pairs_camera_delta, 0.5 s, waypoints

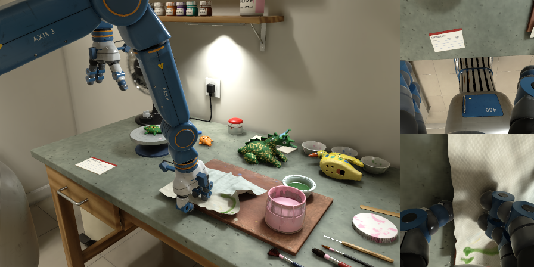R -15 173 814, 15 82 55, 55 -53 64, 25, tips 0 -24 115, 15 23 117, -15 23 117. L -277 -158 922, 1 93 37, 78 23 -59, 115, tips 0 72 116, 15 -71 117, -15 -71 117. Camera 491, -1 -93 -37

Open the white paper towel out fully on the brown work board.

R: position x=+3 y=-6 z=+2 rotation rx=-10.1 ry=-2.5 rz=+6.5 grip=-10 thumb thumb_x=+0 thumb_y=+5 thumb_z=-1 index index_x=+0 index_y=-6 index_z=-1 middle middle_x=+0 middle_y=-6 middle_z=-1 | L: position x=+0 y=+0 z=+0
